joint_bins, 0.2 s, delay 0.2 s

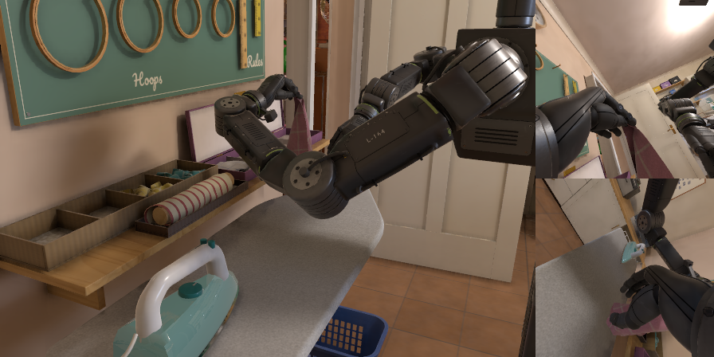R joints 85 53 -103 135 57 -35 -9, 390 -43 1057, 40 12 -91, -9 99 9, 37, tips 12 15 104, 18 64 105, 3 64 105, -11 64 102, -23 66 92. L joints 47 25 -35 81 143 -70 -62, 491 17 1219, -33 -87 -36, -8 41 -91, 0, tips 10 -45 103, 21 -37 104, 4 -47 109, -11 -38 102, -23 -40 92. Torso joints 833. Base. Camera -9 1013 1366, 48 -82 -30, -86 -50 0

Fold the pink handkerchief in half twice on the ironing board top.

117 123 131 127 103 133 126 115 128 128 128 128 128 128 128 128 128 128 128 128 128 128 128 129 128 128 127 128 127 128 0 128 128 128 128 128 128 128 128 128 128 128 128 128 128 128 128 128 128 128
